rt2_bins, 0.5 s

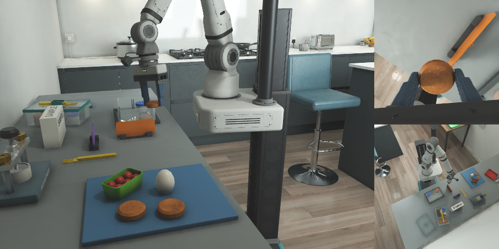R 329 245 125, -9 9 -99, 76 -64 -12, 55. Base. Camera 291 1267 383, -7 -95 -32, -100 7 -2

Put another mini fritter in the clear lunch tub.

0 151 45 129 131 133 128 133 128 128 128
